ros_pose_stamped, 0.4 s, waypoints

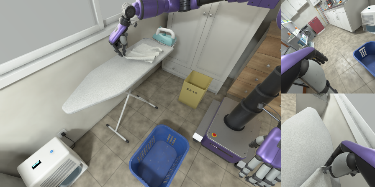R 484 -1105 944, -17 12 -98, 80 -56 -21, 0, tips 26 72 219, 28 95 221, 11 79 110, -17 75 98, -39 73 89. L 662 -5 791, 0 0 -100, -100 0 0, 168, tips 26 18 216, 37 -182 218, 7 -183 219, -22 -184 213, -49 -181 180. Camera 1195 -331 1591, -51 -42 -75, -62 78 -1
right_pose: {position: {x: 0.4838, y: -1.1046, z: 0.9442}, orientation: {x: -0.882, y: -0.460, z: 0.047, w: 0.093}}
right_gripper: {position: 0.0000}
right_thumb: {thumb_x: 0.0259, thumb_y: 0.0716, thumb_z: 0.2186}
right_index: {index_x: 0.0282, index_y: 0.0954, index_z: 0.2208}
right_middle: {middle_x: 0.0114, middle_y: 0.0791, middle_z: 0.1097}
right_ring: {ring_x: -0.0173, ring_y: 0.0750, ring_z: 0.0979}
right_little: {little_x: -0.0387, little_y: 0.0733, little_z: 0.0890}
left_pose: {position: {x: 0.6620, y: -0.0048, z: 0.7913}, orientation: {x: 0.707, y: -0.707, z: 0.001, w: 0.000}}
left_gripper: {position: 0.1680}
left_thumb: {thumb_x: 0.0263, thumb_y: 0.0185, thumb_z: 0.2162}
left_index: {index_x: 0.0369, index_y: -0.1824, index_z: 0.2183}
left_middle: {middle_x: 0.0070, middle_y: -0.1830, middle_z: 0.2192}
left_ring: {ring_x: -0.0219, ring_y: -0.1839, ring_z: 0.2128}
left_little: {little_x: -0.0490, little_y: -0.1808, little_z: 0.1800}

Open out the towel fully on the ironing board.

right_pose: {position: {x: 0.6177, y: -1.1249, z: 0.9291}, orientation: {x: -0.930, y: -0.363, z: 0.020, w: 0.046}}
right_thumb: {thumb_x: 0.0302, thumb_y: 0.1102, thumb_z: 0.2032}
right_index: {index_x: 0.0351, index_y: 0.0579, index_z: 0.2045}
right_middle: {middle_x: 0.0114, middle_y: 0.0783, middle_z: 0.1100}
right_ring: {ring_x: -0.0176, ring_y: 0.0754, ring_z: 0.0975}
right_little: {little_x: -0.0376, little_y: 0.0727, little_z: 0.0893}
left_pose: {position: {x: 0.6618, y: -0.0049, z: 0.7913}, orientation: {x: 0.707, y: -0.707, z: 0.000, w: 0.001}}
left_index: {index_x: 0.0369, index_y: -0.1823, index_z: 0.2183}
left_middle: {middle_x: 0.0070, middle_y: -0.1829, middle_z: 0.2193}
